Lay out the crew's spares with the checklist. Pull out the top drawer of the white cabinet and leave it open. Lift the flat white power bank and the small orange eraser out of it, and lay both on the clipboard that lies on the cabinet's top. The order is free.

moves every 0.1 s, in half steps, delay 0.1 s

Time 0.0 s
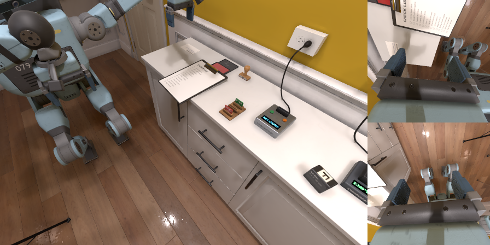C551 R418585349500600500421500439094e327569319 L497578458500600500421500439094e460557548

hold
L497508499496500499500
L492518496489500499500
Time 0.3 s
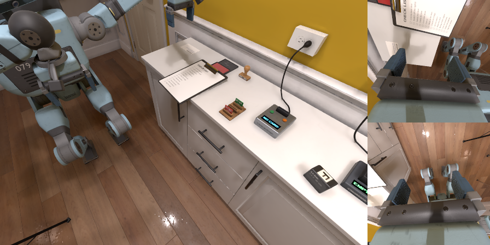C551 R418585349500600500421500439094e328569319 L497578458500600500421500439094e460557548

L490532495481500500500
L487544492473500501500
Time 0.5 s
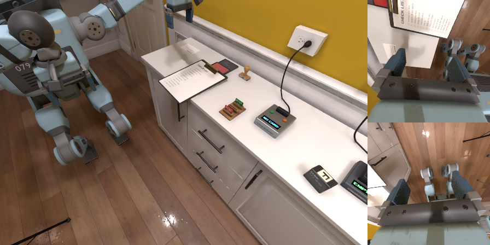C551 R418585349500600500421500439094e327569319 L496581458501600494421497439094e460561549

L485550486470500499500
L483550480473500496500e534694470
